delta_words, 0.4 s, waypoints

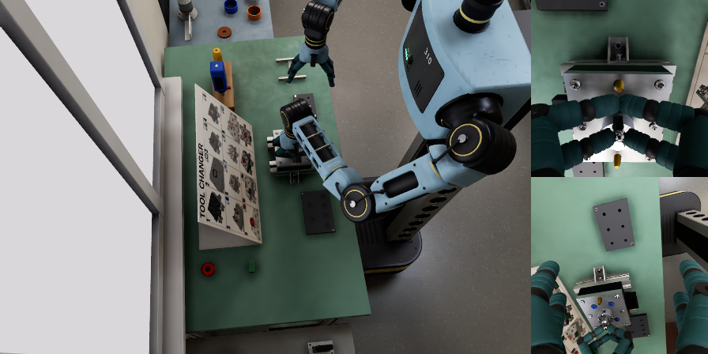R 117 1076 823, -2 99 -14, 99 0 -12, 112, tips 19 -66 131, 19 66 131, -19 66 131, -19 -66 131. L 59 1172 608, 0 100 -1, -100 0 -9, 0, tips 19 6 108, 19 -7 108, -19 -11 109, -19 12 109. Base. Camera 2106, -2 91 41, 100 2 0

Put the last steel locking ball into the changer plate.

R right 0 tipaway 0t500500500i500500500m500500500r500500500 L down 4 ccw 1t500499499i500501499m500504497r500496497 B500500500
